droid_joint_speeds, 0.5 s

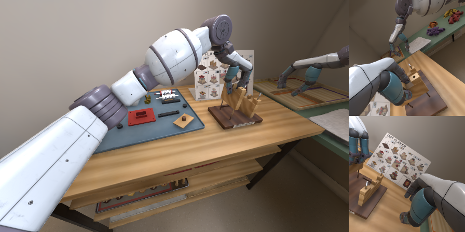R joints 110 88 -58 100 89 -63 7, 705 -590 166, 10 4 -99, 99 10 10, 47, tips 21 25 153, 30 91 154, 6 92 154. L joints 118 0 -62 78 84 -75 -10, 717 -328 167, -1 -7 -100, -11 99 -7, 12, tips 21 -41 153, 31 -73 155, 6 -73 154. Torso joints 282. Camera 263 -9 402, 78 -8 -62, -11 -99 0

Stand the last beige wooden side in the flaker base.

[0.00, 0.00, 0.00, 0.00, 0.00, 0.00, 0.00, 0.61, 0.000, 0.000, 0.000, 0.000, 0.000, 0.000, 0.000, 0.000, 0.000, -0.03, 0.01, -0.01, 0.02, -0.02, 0.02, 0.00, 1.00, 0.000, 0.000, 0.000, 0.000, 0.000, 0.000, 0.000, 0.000, 0.000, 0.000]
